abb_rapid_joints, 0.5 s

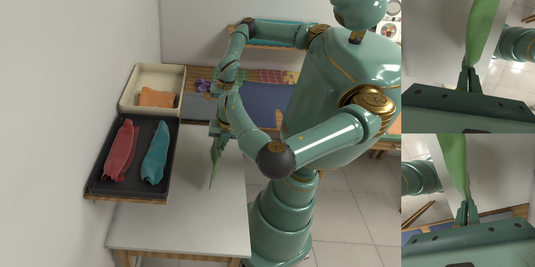R joints 85 36 -98 111 -129 91 -40, 404 -116 285, 6 7 -100, 100 -1 6, 5. L joints 84 35 -96 110 106 -93 14, 406 112 287, 5 -7 -100, -100 1 -5, 5. Torso joints 498. Base. Camera 491 851 1028, -1 -74 -68, -100 -4 5
T_ROB_R: MoveAbsJ [84.7,35.6,-97.8,111.2,-129.2,91.2,-39.7], vmax, fine, tool0;
T_ROB_R: g_MoveTo 4.7;
T_ROB_L: MoveAbsJ [83.6,34.9,-96.1,110.4,105.7,-92.8,14.1], vmax, fine, tool0;
T_ROB_L: g_MoveTo 4.6;
Set_torso [498.3];
Set_base [0.0,0.0,0.0];

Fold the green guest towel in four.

T_ROB_R: MoveAbsJ [83.9,36.8,-98.1,115.2,-128.9,92.1,-37.4], vmax, fine, tool0;
T_ROB_R: g_MoveTo 4.3;
T_ROB_L: MoveAbsJ [83.6,35.7,-97.4,113.9,106.9,-93.3,17.0], vmax, fine, tool0;
T_ROB_L: g_MoveTo 4.2;
